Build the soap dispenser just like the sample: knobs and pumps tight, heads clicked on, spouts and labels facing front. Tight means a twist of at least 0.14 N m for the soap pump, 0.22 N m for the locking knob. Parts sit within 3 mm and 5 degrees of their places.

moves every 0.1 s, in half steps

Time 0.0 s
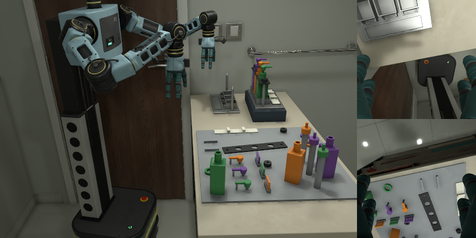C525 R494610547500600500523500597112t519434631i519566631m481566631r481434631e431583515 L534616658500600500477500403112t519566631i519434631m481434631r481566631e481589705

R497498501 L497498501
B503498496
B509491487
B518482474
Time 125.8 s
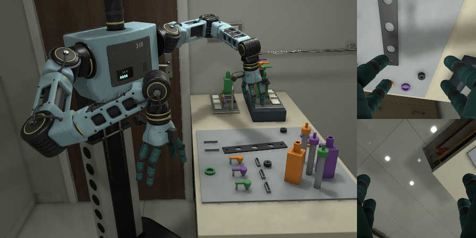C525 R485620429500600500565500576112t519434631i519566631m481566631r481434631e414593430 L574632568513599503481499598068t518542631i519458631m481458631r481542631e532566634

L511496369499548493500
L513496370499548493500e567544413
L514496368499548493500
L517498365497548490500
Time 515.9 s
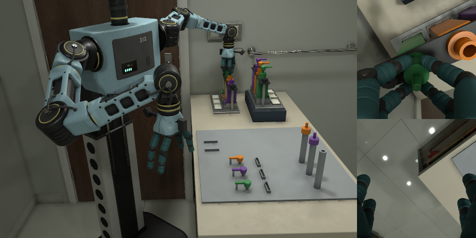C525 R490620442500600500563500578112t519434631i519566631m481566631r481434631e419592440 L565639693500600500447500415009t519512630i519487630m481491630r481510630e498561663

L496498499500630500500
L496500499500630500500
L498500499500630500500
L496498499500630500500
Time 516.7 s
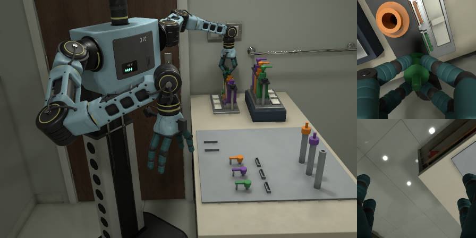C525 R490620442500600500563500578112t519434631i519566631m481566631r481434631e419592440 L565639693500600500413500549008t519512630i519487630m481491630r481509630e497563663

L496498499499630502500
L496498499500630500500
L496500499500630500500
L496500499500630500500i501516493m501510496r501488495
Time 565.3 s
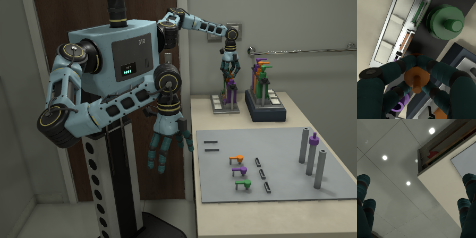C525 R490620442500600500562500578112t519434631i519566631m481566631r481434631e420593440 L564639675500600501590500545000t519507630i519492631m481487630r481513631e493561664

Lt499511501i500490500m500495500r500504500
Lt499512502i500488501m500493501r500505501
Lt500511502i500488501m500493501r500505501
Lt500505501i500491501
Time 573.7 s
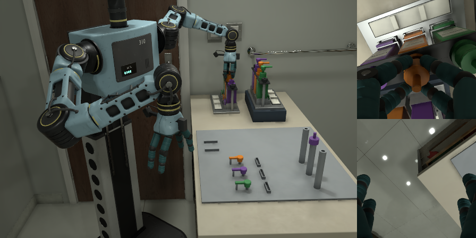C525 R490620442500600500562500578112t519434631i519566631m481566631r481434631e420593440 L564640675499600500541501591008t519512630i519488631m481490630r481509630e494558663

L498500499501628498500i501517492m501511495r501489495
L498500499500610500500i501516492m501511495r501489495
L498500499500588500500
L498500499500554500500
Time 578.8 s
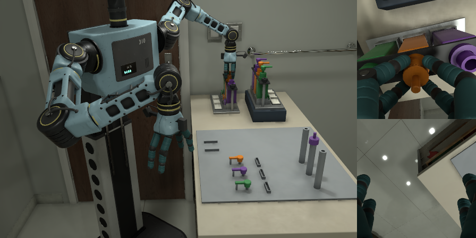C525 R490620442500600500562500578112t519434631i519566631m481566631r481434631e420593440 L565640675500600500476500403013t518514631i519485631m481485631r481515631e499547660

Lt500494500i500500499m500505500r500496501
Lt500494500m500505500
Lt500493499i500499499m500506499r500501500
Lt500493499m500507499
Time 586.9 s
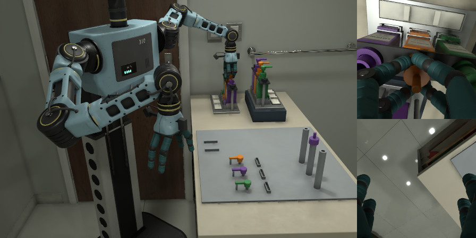C525 R491620442500600500562500578112t519434631i519566631m481566631r481434631e420593440 L565641675500600499488501599000t522501629i519487630m481498629r481507629e495556663

hold
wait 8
Lt497492496i500516493m500511493r500488494
Lt497503499i500506497m500499498r500499498
Lt497518502i500492501m500482502r500513502
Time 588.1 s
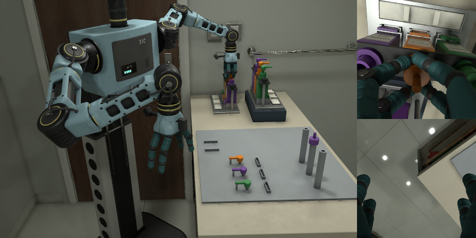C525 R491620442500600500562500578112t519434631i519566631m481566631r481434631e420593440 L565641675499600499489501599000t523503629i519486630m481497629r481509629e495556663

Lt497520502i500487501m500475502r500519502
Lt497524501i500485501m500473502r500520502
Lt498522500i500490501m500474501
Lt498509500i500496500m500490500r500506500
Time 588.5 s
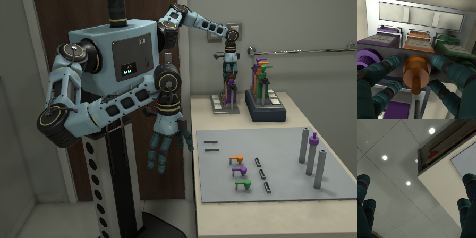C525 R490620442500600500562500578112t519434631i519566631m481566631r481434631e420593440 L564640675499600499489501599040t519529630i519473631m481470631r481528631e495556663

Lt499501500m500499500r500501500
Lr500499500
Lt500498500m500503500
hold
hold
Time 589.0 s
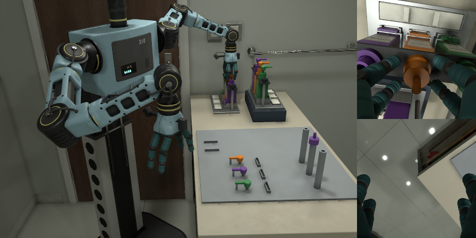C525 R490620442500600500562500578112t519434631i519566631m481566631r481434631e420593440 L565641675499600499489501599038t519528631i519473631m481472631r481528631e495556663

L497484501
L498470499
L498452499501494498500
L496444499500488500500
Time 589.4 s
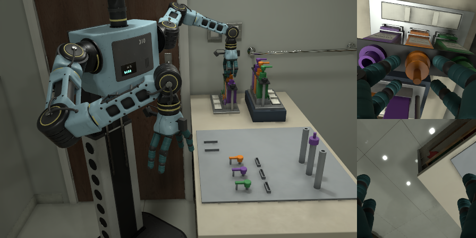C525 R491620442500600500562500578112t519434631i519566631m481566631r481434631e420593440 L565637675499600499489501599038t519528631i519473631m481472631r481527631e494555663

L497444501500474500500
L497454501500464500500
L497460501500456500500
L499466497500454500500
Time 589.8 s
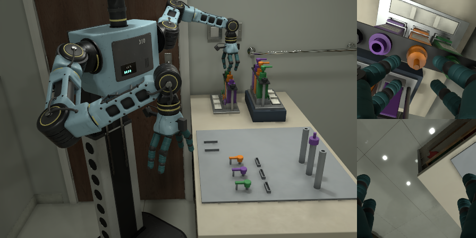C525 R490620442500600500562500578112t519434631i519566631m481566631r481434631e420593440 L565628675499600499467501594038t519528631i519473631m481472631r481527631e492552663

L499470493500454500500
L498476484500454500500
L497482475500454500500
L497490464500454500500
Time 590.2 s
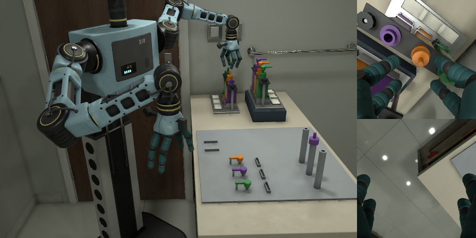C525 R490620442500600500562500578112t519434631i519566631m481566631r481434631e420593440 L565624672500600499443501582038t519528631i519473631m481472631r481527631e492550662

L498494456500454500500
L498498452500452500500
L498498450500452500500
L499498448500452500500
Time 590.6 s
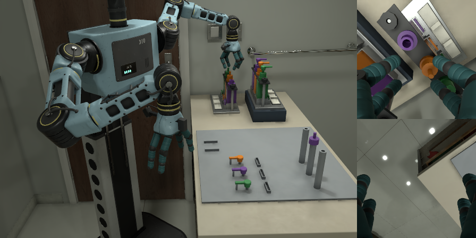C525 R490620442500600500562500578112t519434631i519566631m481566631r481434631e420593440 L565624664500600500422500563038t519528631i519473631m481472631r481527631e492547661

L501498449500454500500
L501498449500454500500
L498498450500454500500
L498496452500454500500
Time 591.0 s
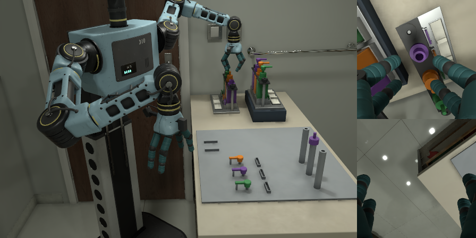C525 R490620442500600500562500578112t519434631i519566631m481566631r481434631e420593440 L566624656500600500408500540038t519528631i519473631m481472631r481527631e493545661

L498496452498454499500
L498496452498454499500
L498498450500452500500
L498500450500452500500
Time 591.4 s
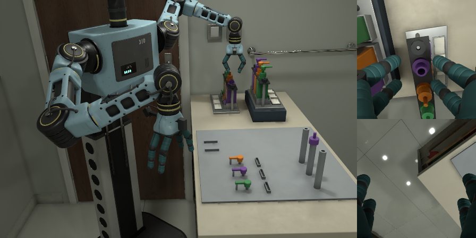C525 R490620442500600500562500578112t519434631i519566631m481566631r481434631e420593440 L566623648500600500401500513038t519528631i519473631m481472631r481527631e494543660

L501500449500454500500
L500500451500454500500
L499498454500458500500
L497498460500464500500
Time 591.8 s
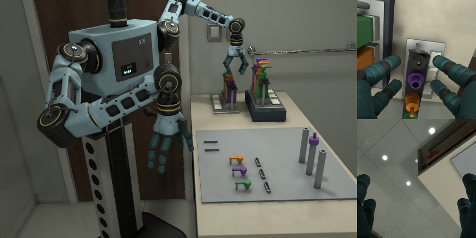C525 R490620442500600500562500578112t519434631i519566631m481566631r481434631e420593440 L566623640499600501401499487038t519528631i519473631m481472631r481527631e497542659

L497498469498472499500e506504500
L498498478498480499500
hold
L498498495500494500500
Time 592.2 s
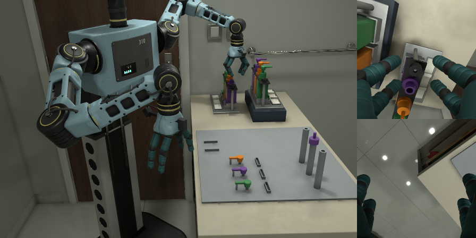C525 R490620442500600500562500578112t519434631i519566631m481566631r481434631e420593440 L566623636500600500403500476038t519528631i519473631m481472631r481527631e498542659

L496498499500498500500
hold
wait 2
B500500497
B501500487
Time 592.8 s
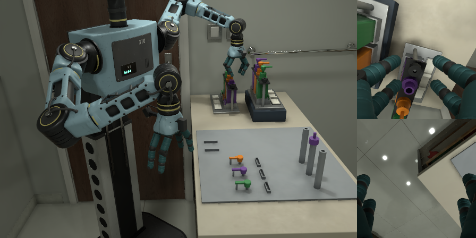C525 R490620442500600500562500578112t519434631i519566631m481566631r481434631e419593440 L566623636499600500403499476038t519528631i519473631m481472631r481527631e498542658

B501501473
B502501459
B503501447
B504501437
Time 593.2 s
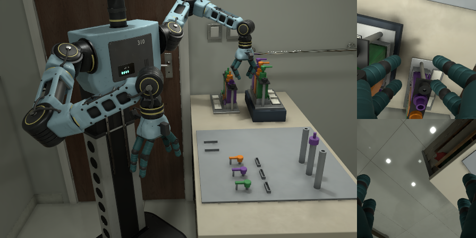C525 R478620437500600500571500571112t519434631i519566631m481566631r481434631e407593442 L575623620499600500401499487038t519528631i519473631m481472631r481527631e510542650

B503501430
B503501426
B504502425
B504502427
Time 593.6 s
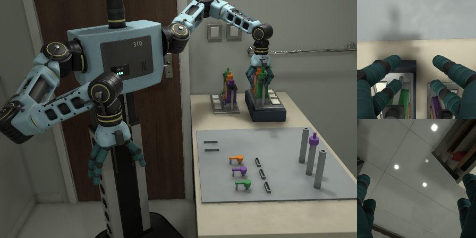C525 R455620430500600500583500557112t519434631i519566631m481566631r481434631e384593450 L585623592499600500400499505038t519528631i519473631m481472631r481527631e529542632

B504501432
B503501440
B502501451
B502501463
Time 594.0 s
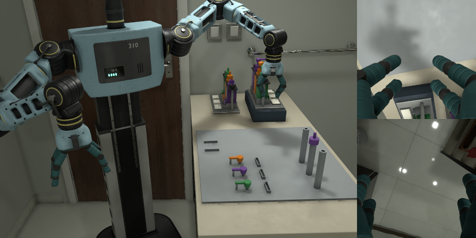C525 R431620428500600500592500540112t519434631i519566631m481566631r481434631e366593461 L590623562499600500403499524038t519528631i519473631m481472631r481527631e541542613

B501500477
L499500502 B500500490
hold
hold
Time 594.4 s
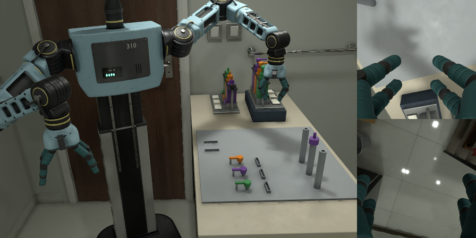C525 R423620428500600500594500534112t519434631i519566631m481566631r481434631e362593464 L590623553500600500405499530038t519528631i519473631m481472631r481527631e544542609

hold
hold
hold
L500498496500496500500
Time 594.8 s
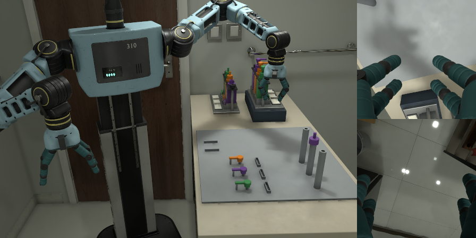C525 R424620428500600500594500534112t519434631i519566631m481566631r481434631e362593464 L590623553499600500405499530038t519528631i519473631m481472631r481527631e544542609

L503500488500490500500
L507500477500482500500
L511500468500476500500
L515500457500468500500
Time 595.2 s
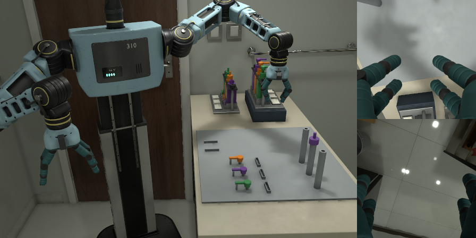C525 R424620428500600500594500534112t519434631i519566631m481566631r481434631e362593464 L592624549499600500402499519038t519528631i519473631m481472631r481527631e546543606

L518498449500462500500
L520498445499458497500
L520498444499458497500
L521498442499458497500
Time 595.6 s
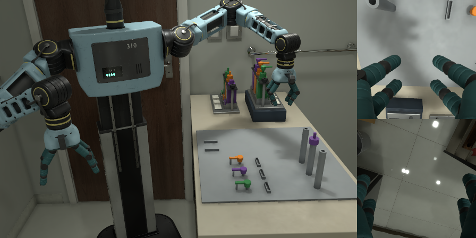C525 R424620428500600500594500534112t519434631i519566631m481566631r481434631e362593464 L595624541499600500400499499038t519528631i519473631m481472631r481527631e552546601

L521498442500458500500
L520498439500456500500
L522500440500456500500
L521500442499456497500
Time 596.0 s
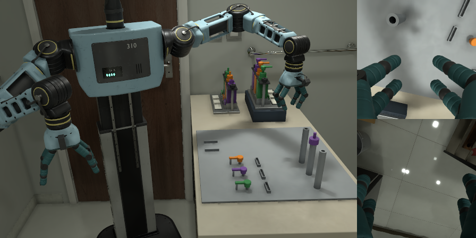C525 R424620428500600500594500534112t519434631i519566631m481566631r481434631e362593464 L599624529499600500405499470038t519528631i519473631m481472631r481527631e559552593

L519500441499458497500
L521500442499458497500
L521500442499458497500
L521500442499458497500
